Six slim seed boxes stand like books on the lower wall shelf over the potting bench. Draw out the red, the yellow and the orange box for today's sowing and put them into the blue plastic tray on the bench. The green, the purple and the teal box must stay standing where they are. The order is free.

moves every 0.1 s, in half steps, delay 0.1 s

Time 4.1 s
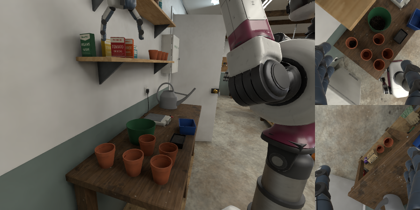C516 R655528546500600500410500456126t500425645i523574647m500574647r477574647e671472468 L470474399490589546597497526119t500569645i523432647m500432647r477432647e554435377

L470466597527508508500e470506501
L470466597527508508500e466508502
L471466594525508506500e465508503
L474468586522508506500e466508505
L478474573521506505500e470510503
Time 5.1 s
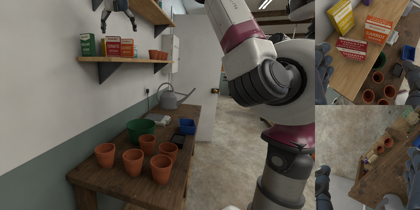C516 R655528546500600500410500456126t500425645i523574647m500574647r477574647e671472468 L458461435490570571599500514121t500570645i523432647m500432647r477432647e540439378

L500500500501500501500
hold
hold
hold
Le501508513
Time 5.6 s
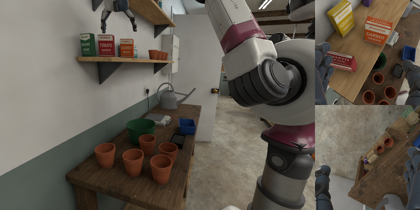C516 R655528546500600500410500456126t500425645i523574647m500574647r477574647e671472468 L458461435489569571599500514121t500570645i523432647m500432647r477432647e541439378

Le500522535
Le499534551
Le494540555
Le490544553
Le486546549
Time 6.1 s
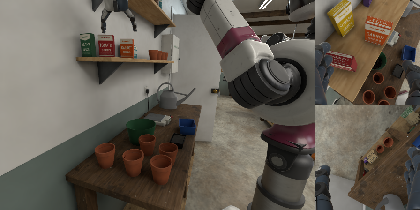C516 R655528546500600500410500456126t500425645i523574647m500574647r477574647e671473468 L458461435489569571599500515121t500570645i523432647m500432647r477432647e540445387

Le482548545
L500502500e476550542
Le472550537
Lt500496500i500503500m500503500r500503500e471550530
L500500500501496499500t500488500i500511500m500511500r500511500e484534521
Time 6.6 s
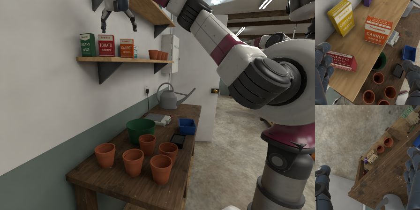C516 R655528546500600500410500456126t500425645i523574647m500574647r477574647e671472468 L458461435489570571599501515121t500570645i523432647m500432647r477432647e535457399

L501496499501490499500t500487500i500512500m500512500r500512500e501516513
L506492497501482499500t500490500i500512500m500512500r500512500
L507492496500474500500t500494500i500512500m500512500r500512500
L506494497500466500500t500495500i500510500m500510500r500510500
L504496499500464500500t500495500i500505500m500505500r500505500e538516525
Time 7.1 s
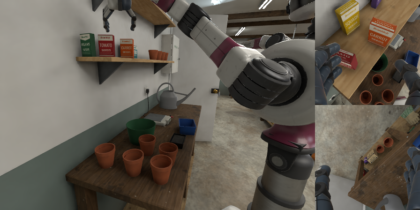C516 R655528546500600500410500456126t500425645i523574647m500574647r477574647e671473468 L459460434479569569596500530090t500557645i523449647m500449647r477449647e537462404

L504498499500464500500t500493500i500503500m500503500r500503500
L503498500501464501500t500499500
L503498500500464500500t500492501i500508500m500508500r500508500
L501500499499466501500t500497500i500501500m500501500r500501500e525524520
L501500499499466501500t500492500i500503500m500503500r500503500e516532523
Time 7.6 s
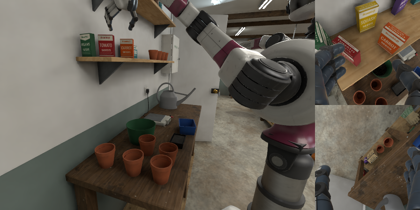C516 R655528546500600500410500456126t500425645i523574647m500574647r477574647e671472468 L459459433456569558579500561076t500550646i523456647m500456647r477456647e548468411

L500502500500466500500t500498499i500497500m500497500r500497500e508540523
L500502500500466500500i500498500m500498500r500498500e501540521
L500504500500468500500e497542520
L500502500501468501500e492542518
L499504501501468501500e490540515
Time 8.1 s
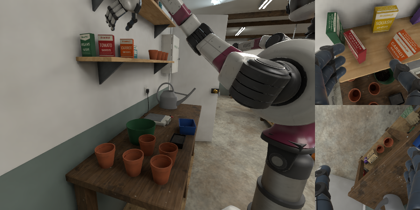C516 R655528546500600500410500456126t500425645i523574647m500574647r477574647e671472468 L459460433442568544560500580076t500548645i523454647m500454647r477454647e548476415

L499504501500470500500
L497504500500470500500e497522508
L499502499500472500500
L499504501500474500500
L499502501500480500500
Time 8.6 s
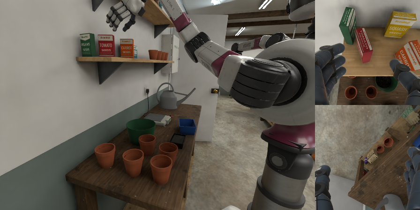C516 R655528546500600500410500456126t500425645i523574647m500574647r477574647e671472468 L459461433431568525534500594076t500548645i523454647m500454647r477454647e547484418

L500502500500486500500
hold
hold
L496504501t500498500i500502500m500502500r500502500
L490510504500498500500t500489500i500511500m500511500r500511500
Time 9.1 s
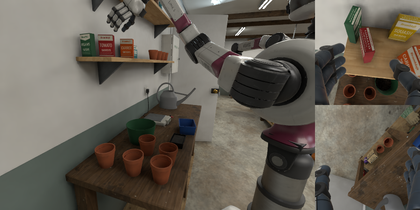C516 R655528546500600500410500456126t500425645i523574647m500574647r477574647e671472468 L459461432430568521528500596076t500548645i523454647m500454647r477454647e548484418

L481518507500494500500t500488500i500512500m500512500r500512500
L476524509500492503500t500488500i500512500m500512500r500512500
L471530511500492503500t500489500i500512500m500512500r500512500
L467534512501492501500t500488500i500512500m500512500r500512500e497514503
L467534512501492501500t500488500i500512500m500512500r500512500
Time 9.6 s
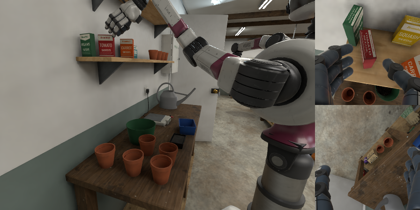C516 R655528546500600500410500456126t500425645i523574647m500574647r477574647e671472468 L453467434428567517522500597047t500534645i523469647m500469647r477469647e546488419

L474528511500492503500t500488500i500512500m500512500r500512500
L481520507t500488500i500512500m500512500r500512500
L489514505500496500500t500489500i500506500m500506500r500506500
L494508503t500501500i500500499m500506500r500506500
Lt500494497i500504498m500503498r500503498
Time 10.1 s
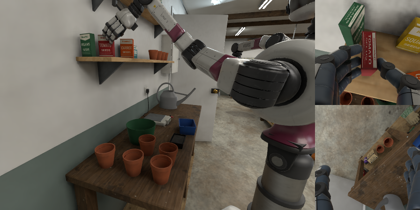C516 R655528546500600500410500456126t500425645i523574647m500574647r477574647e671473468 L447472436426567513517500599021t500522646i523481647m500482647r477483647e545491420

Lt500488495i500508497m500507497r500506497
Lt500481492i500509497m500508496r500507496
Lt500483493
Li500509497m500508497r500508497
Lm500509497
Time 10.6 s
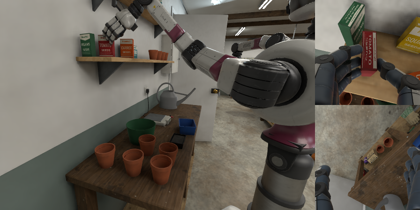C516 R655528546500600500410500456126t500425645i523574647m500574647r477574647e671473468 L447473436426567513517500599019t500521644i523483646m500483646r477484646e545491420

Lt500484494
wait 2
L503496500
L507490499
L519484493
L530482488e508504503
L539482485e504514504
L536484485e501516504
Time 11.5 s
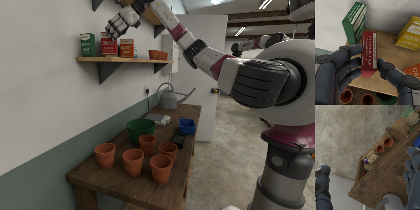C516 R655528546500600500410500456126t500425645i523574647m500574647r477574647e671473468 L452469435426567513517500599019t500521644i523483646m500483646r477484646e546490420

L529488489e500512503
L520492492e499510501
L511496495e497506500
hold
hold
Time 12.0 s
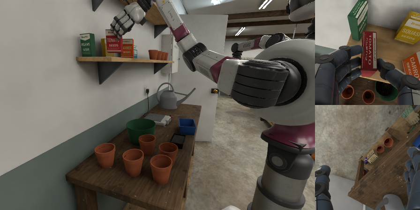C516 R655528546500600500410500456126t500425645i523574647m500574647r477574647e671473468 L458467433426567513517500599019t500521644i523483646m500483646r477484646e546493421

hold
hold
L501500499500504500500
L503498494500510500500
L505498490501518501500e497502500
L507496487501526501500e494502500
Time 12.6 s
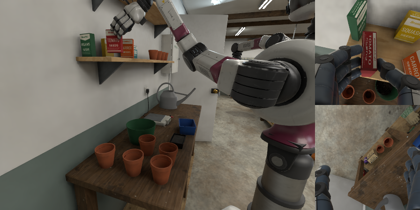C516 R655528546500600500410500456126t500425645i523574647m500574647r477574647e671473468 L458467432427567515520500598019t500521644i523483646m500483646r477484646e546493421

L509496483500532500500e499496499
L510496482500538500500e499482496
L510496479500540500500e503476494
L510496479500540500500e503468492
L510494479501538501500e505462490
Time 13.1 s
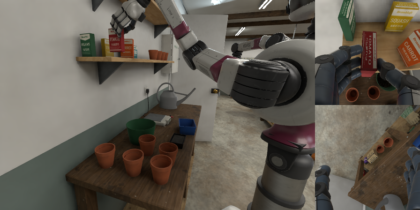C516 R655528546500600500410500456126t500425645i523574647m500574647r477574647e671473468 L460466429434566536548500588019t500521644i523483646m500483646r477484646e546491420

L510496479500538500500e502458487
L509496480500540500500e503448483
L509496480500540500500e508440479
L510494482500538500500e511434473
L512494481500538500500e508432468
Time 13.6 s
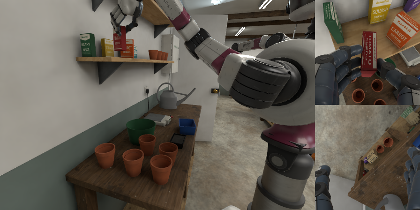C516 R655528546500600500410500456126t500425645i523574647m500574647r477574647e671472468 L464465423453565559578500562019t500521644i523483646m500483646r477484646e548475415

L509496480500540500500e501432463
L509496480500540500500e495432457
L509496480500538500500e494434453
L509496480501538501500e491438450
L510496485501540501500e487442449
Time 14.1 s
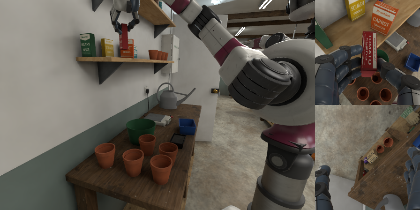C516 R655528546500600500410500456126t500425645i523574647m500574647r477574647e671473468 L467464419474565572594500535019t500521644i523483646m500483646r477484646e548461406

L513504488500540500500e489448450
L521520496501538499500i500510497r500507498e495458457
L529536508503538500500e504466466
L540556522503538500500e513472473
L550572532501538499500e519476476
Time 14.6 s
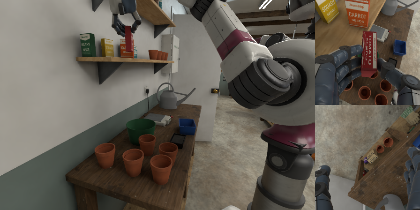C516 R655528546500600500410500456126t500425645i523574647m500574647r477574647e671472468 L473469419503563578600500496019t500521644i523483646m500483646r477484646e547447393

L556584538501538499500e516478476
L557586543503538500500e508478473
L557588543504538499500e498480472
L558588541503538497500e485482473
L557588543501538499500e481494485
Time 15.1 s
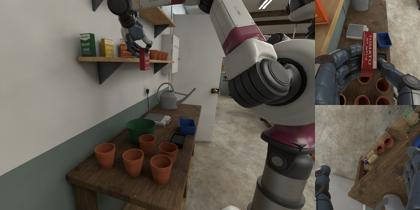C516 R655528546500600500410500456126t500425645i523574647m500574647r477574647e671473468 L487489428528560575594500465019t500521644i523483646m500483646r477484646e549443388

L557586545501534501500e484512512
L558584550500530500500e491518522
L559580557500524500500e494518522
L561574561499518501500
L561572564497512503500
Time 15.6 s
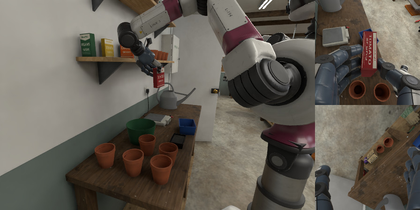C516 R655528546500600500410500456126t500425645i523574647m500574647r477574647e671472468 L502512441549559564580500440019t500521644i523483646m500483646r477484646e545445390

L560572567497510503500
L560572567497510503500e510526531
L559572565497510503500e499520520
L558570567498510504500e497522520
L559570568498508504500e494526522
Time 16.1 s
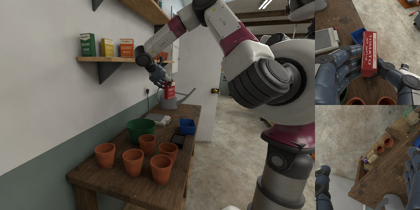C516 R655528546500600500410500456126t500425645i523574647m500574647r477574647e671472468 L518531459554562557572500431019t500521644i523483646m500483646r477483646e548452398

L560570570497508503500e495532527
L560570570497508503500e491536528
L559570568497510503500e491542531
L558570567498510504500e498550535
L559570568498508504500e495556535
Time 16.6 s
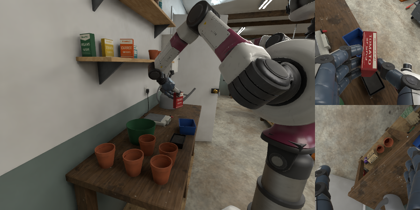C516 R655528546500600500410500456126t500425645i523574647m500574647r477574647e671472468 L534549477557565550566500425019t500521644i523483646m500483646r477483646e545461406

L560570570497508503500e496562537
L559570568497508503500e492568535
L559572568498508504500e499576537
L558570567498508504500e499582534
L552562561498508504500e503582530
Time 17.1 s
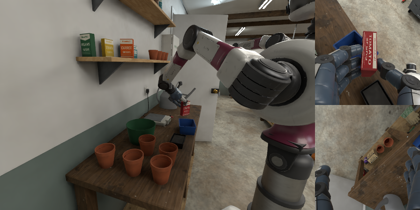C516 R655528546500600500410500456126t500425645i523574647m500574647r477574647e671473468 L550568494560568543559499419019t500521644i523483646m500483646r477483646e544479415

L542552553500506503500
L531538539501504501500
L521526525500502500500e498544510
L508512512e491520503
Le494504500
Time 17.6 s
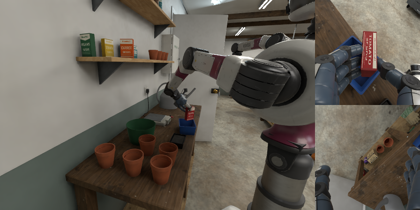C516 R655528546500600500410500456126t500425645i523574647m500574647r477574647e671472468 L560581506561569538554499416019t500521644i523483646m500483646r477483646e546497421

L499500501501500501500
hold
hold
L499508499
L499518499
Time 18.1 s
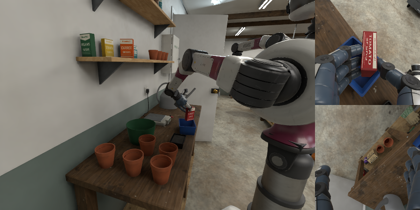C516 R655528546500600500410500456126t500425645i523574647m500574647r477574647e671472468 L560581507561570538553500415019t500521644i523483646m500483646r477483646e545497421

L499534499
L497548500
L499562499
L499568499
L500564500
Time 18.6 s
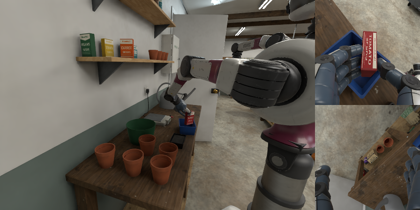C516 R655528546500600500410500456126t500425645i523574647m500574647r477574647e671472468 L560593507561570538553499415019t500521644i523483646m500483646r477483646e543509422

L500556500
L500542500
L500530500
L499518501
L500512500
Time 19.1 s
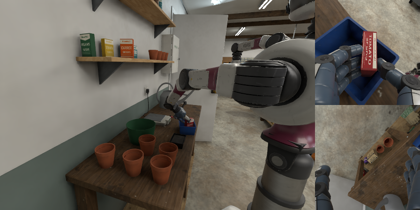C516 R655528546500600500410500456126t500425645i523574647m500574647r477574647e671472468 L560604507561570538553499415019t500521644i523483646m500483646r477483646e543519421

L499506501
hold
hold
hold
Lt500492498i500505498m500504499r500504499
Lt500501500i500501500m500501500r500501500
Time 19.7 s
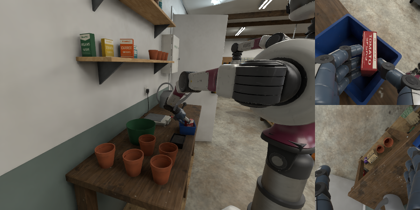C516 R655528546500600500410500456126t500425645i523574647m500574647r477574647e671472468 L560606507561570538554500416019t500521644i523483646m500483646r477483646e543521421

Lt500502500i500498500m500499500r500498500
Lt500502500i500497500m500497500r500497500
Lt500503500i500496500m500496500r500496500
Lt500508500i500491500m500490500r500491500
Lt500516500i500483500m500483500r500483500
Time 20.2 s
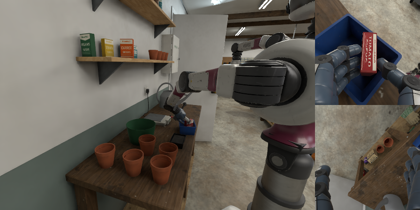C516 R655528546500600500410500456126t500425645i523574647m500574647r477574647e671472468 L560606507561570538554500416026t500524645i523480647m500480647r477480647e543521421

Lt500523500i500476500m500476500r500476500
Lt500527500i500473500m500473500r500472500
Lt500531500i500472500m500472500r500472500
Li500479499m500476499r500478499
Li500484499r500484499
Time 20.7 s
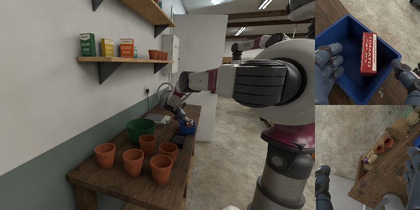C516 R655528546500600500410500456126t500425645i523574647m500574647r477574647e671472468 L560606507561570538554500416092t500556646i523446647m500446648r477446647e543521421

Lt500509499m500492499r500489499
Lr500492499
hold
Lt500501500r500498500
hold
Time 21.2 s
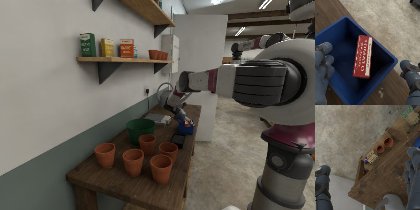C516 R655528546500600500410500456126t500425645i523574647m500574647r477574647e671472468 L560606507561570538554500416115t500567645i523434646m500434646r477432646e543521421

hold
L500498500r500501500
L500494500
L499482499r500502500
L499466499
L493444496
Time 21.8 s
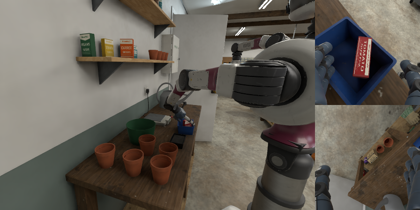C516 R655528546500600500410500456126t500425645i523574647m500574647r477574647e671472468 L560603507561570538554500416115t500567645i523434646m500434646r477434647e543519421

L486428488
L474414481499498501500e496402493
L467406474499496501500e496396487
L460402469499494501500e495396480
L457400466497494500500
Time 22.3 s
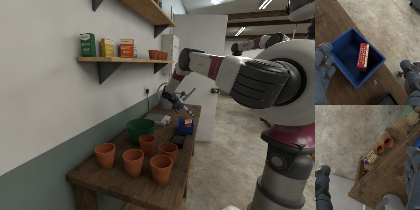C516 R655528546500600500410500456126t500425645i523574647m500574647r477574647e671473468 L554583502559570540556500417115t500567645i523434646m500434646r477434647e541497420

L453400465497494500500
L451400463497494503500
L451400463497492503500
L454400463499492501500
L454400463499492501500e504430458
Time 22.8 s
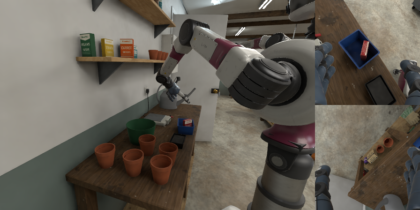C516 R655528546500600500410500456126t500425645i523574647m500574647r477574647e671473468 L542557493555571543562500421115t500567645i523434646m500434646r477434647e539471410

L451402463496494501500e508438459
L453402465496494501500e507444458
L453400465499492501500e505446456
L453400465499492501500
L453400465499492501500
